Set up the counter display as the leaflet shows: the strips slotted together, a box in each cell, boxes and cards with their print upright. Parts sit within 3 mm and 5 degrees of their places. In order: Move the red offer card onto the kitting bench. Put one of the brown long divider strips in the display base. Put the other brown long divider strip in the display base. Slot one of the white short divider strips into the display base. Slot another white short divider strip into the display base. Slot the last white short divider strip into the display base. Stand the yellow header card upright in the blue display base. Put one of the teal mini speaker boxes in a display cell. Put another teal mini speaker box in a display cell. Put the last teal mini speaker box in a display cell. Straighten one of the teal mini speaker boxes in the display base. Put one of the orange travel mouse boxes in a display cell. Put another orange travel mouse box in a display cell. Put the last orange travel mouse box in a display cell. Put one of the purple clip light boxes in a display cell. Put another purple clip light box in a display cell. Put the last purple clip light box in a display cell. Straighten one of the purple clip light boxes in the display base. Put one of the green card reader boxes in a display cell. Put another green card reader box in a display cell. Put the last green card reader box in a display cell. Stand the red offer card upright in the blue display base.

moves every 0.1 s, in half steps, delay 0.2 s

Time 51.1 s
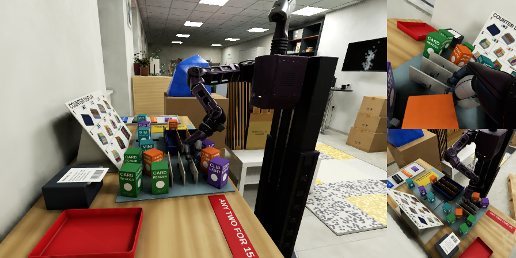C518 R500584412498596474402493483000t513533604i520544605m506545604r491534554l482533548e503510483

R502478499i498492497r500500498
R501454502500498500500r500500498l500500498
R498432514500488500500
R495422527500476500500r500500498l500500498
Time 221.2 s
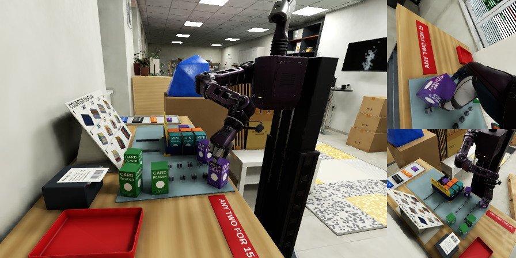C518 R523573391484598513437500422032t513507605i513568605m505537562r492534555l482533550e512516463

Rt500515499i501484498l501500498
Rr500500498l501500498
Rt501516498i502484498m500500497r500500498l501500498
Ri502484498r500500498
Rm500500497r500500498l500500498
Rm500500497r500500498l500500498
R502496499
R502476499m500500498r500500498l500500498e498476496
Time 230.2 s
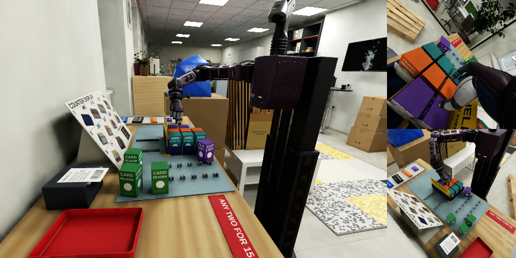C518 R485565469496600499531501405037t513505604i513573605m505537558r491535550l482534545e511505545

R563500420512480474500l500500501
R563502420512480474500t500498500i500502500r500500502l500500501
R563502420512480474500m500500501e474510410
R563502420512480474500t500498500i500502500r500500501l500500501e478512401
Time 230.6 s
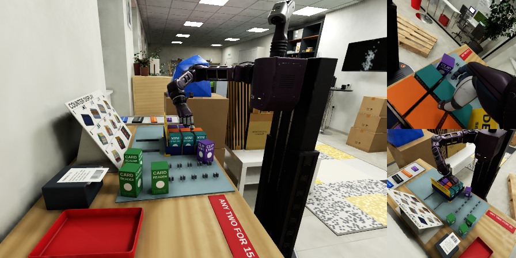C518 R501565451516598511546503411040t513503604i513576605m505536562r491534555l481534547e503506528

R561504425510482475500l500500501e486516409
R554504433510484479500l501500501
R539502452508488485500l501500501
R525500470505492491500
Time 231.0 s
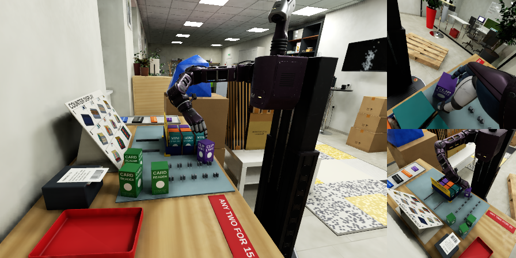C518 R512566438529593521557501418042t513502604i513577605m505536563r491534555l481534548e500509508

R515500486502498495500l500500501
hold
R502498499
Rl500499501
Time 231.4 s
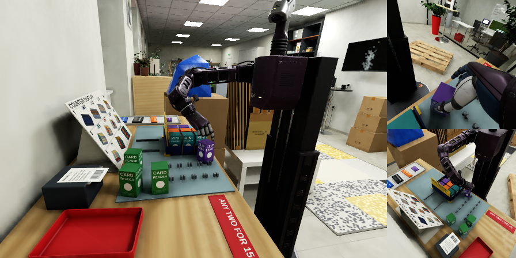C518 R515566434533591525559500420043t513501604i513577605m505536563r491534556l482534549e500511502

hold
hold
R502510499
R501526502
R501532502
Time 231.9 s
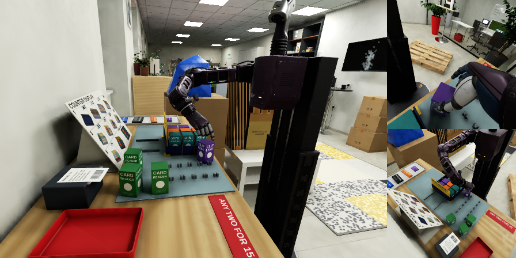C518 R515567434533591524559500419043t513501604i513577605m505536563r491534556l482533550e500511502

R500530500
R502520499
R502510499
hold
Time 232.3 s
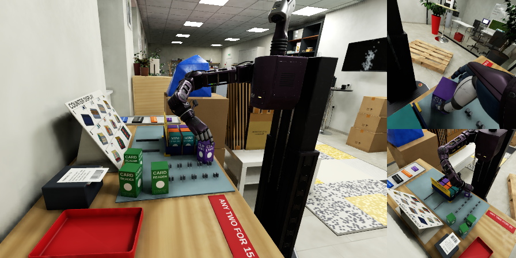C518 R515573434533591524559500420043t513501604i513577605m505536563r491534556l482533550e500515502

Rt500501500i500499500
Rt500505500i500496500
Ri500495500
Rt500504500i500496500
Rt500504500i500495500
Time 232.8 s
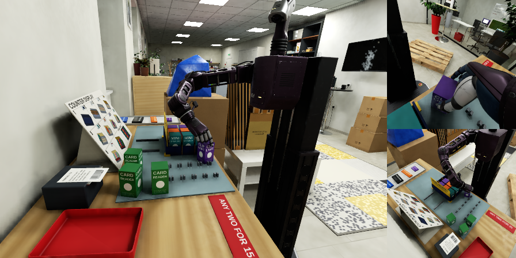C518 R515573434533591524559500419037t513505604i513574605m505536563r491534556l482533550e500515502

Rt499504500
Ri500495500
Ri500497500
Rt501507500i500492500m500500498r500500499l501500499
